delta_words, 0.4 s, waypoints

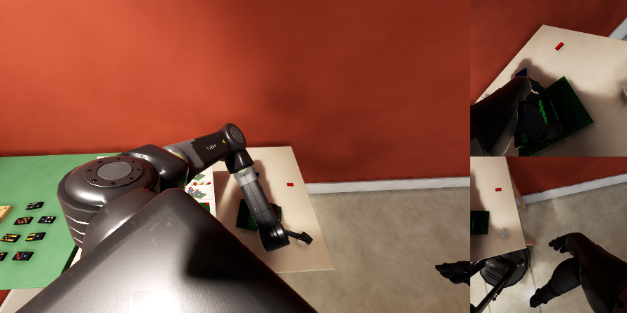R 470 427 -23, -59 77 -25, 46 57 67, 96, tips 15 -12 123, 21 106 124, 4 106 125, -13 107 122, -28 104 102. L 142 680 196, 0 100 0, -20 0 -98, 37, tips 17 -12 124, 16 -84 126, 6 -45 63, -10 -43 56, -22 -42 51. Base. Head 40 52. Camera 722, 0 79 62, 100 0 0

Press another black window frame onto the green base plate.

R right 0 L left 1 down 2 near 1 tipaway 0 close 15t502467492i502534493r500501501l500500500 B500500500
